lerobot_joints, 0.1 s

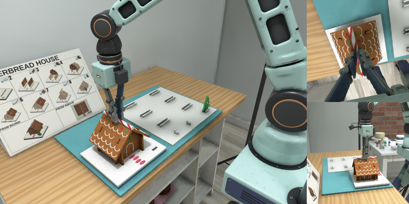R joints -9 22 21 102 -10 57 34, 455 204 169, 0 0 -100, 0 -100 0, 10. Torso joints 373. Base. Camera -48 572 579, 59 -63 -51, -74 -68 -2
{"j1.pos": -8.6, "j2.pos": 22.0, "j3.pos": 21.3, "j4.pos": 102.5, "j5.pos": -9.5, "j6.pos": 57.2, "j7.pos": 33.9, "grip.pos": 7, "t1.pos": 373.2, "forward.pos": 0.0, "left.pos": 0.0, "turn_left.pos": 0.0}

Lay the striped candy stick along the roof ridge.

{"j1.pos": -8.6, "j2.pos": 21.9, "j3.pos": 21.4, "j4.pos": 102.5, "j5.pos": -9.5, "j6.pos": 57.1, "j7.pos": 34.0, "grip.pos": 17, "t1.pos": 373.2, "forward.pos": -0.2, "left.pos": -0.2, "turn_left.pos": 0.0}
